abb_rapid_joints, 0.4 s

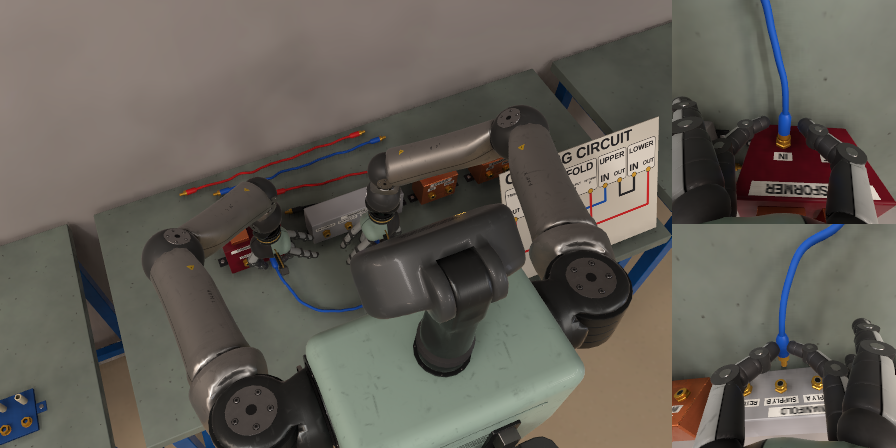R joints 85 22 -122 84 -54 -7 66, 552 -147 56, 9 -1 -100, 5 100 0, 6, tips 0 -14 144, 23 82 144, 0 10 146, -23 82 144. L joints 80 13 -116 66 -57 -2 55, 606 105 50, 9 0 -100, 1 100 0, 32, tips 0 26 145, 23 -98 133, 0 -24 146, -23 -102 129. Torso joints 919. Base. Camera -165 195 1372, 52 -17 -84, -37 -93 -4
T_ROB_R: MoveAbsJ [84.7,22.5,-121.9,84.4,-53.8,-6.6,65.7], vmax, fine, tool0;
T_ROB_R: g_MoveTo 6.5;
T_ROB_R: Set_thumb [0.0,-14.0,144.0];
T_ROB_R: Set_index [23.0,81.8,143.8];
T_ROB_R: Set_middle [0.0,10.2,146.0];
T_ROB_R: Set_ring [-23.0,81.8,143.8];
T_ROB_L: MoveAbsJ [80.0,13.1,-116.1,65.5,-57.1,-2.0,54.8], vmax, fine, tool0;
T_ROB_L: g_MoveTo 32.2;
T_ROB_L: Set_thumb [0.0,25.6,145.1];
T_ROB_L: Set_index [23.0,-98.1,133.1];
T_ROB_L: Set_middle [0.0,-24.3,146.2];
T_ROB_L: Set_ring [-23.0,-102.3,129.2];
Set_torso [918.7];
Set_base [0.0,0.0,0.0];

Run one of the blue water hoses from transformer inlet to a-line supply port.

T_ROB_R: MoveAbsJ [84.7,22.2,-121.8,84.2,-53.8,-6.5,65.7], vmax, fine, tool0;
T_ROB_R: g_MoveTo 0.0;
T_ROB_R: Set_thumb [0.0,6.4,133.8];
T_ROB_R: Set_index [23.0,81.4,144.0];
T_ROB_R: Set_middle [0.0,-21.7,127.0];
T_ROB_R: Set_ring [-23.0,81.4,144.0];
T_ROB_L: MoveAbsJ [81.6,14.2,-115.0,68.5,-58.8,-2.5,56.0], vmax, fine, tool0;
T_ROB_L: g_MoveTo 32.8;
T_ROB_L: Set_thumb [0.0,26.3,145.2];
T_ROB_L: Set_index [23.0,-103.0,128.2];
T_ROB_L: Set_middle [0.0,-24.6,146.2];
T_ROB_L: Set_ring [-23.0,-102.1,129.5];
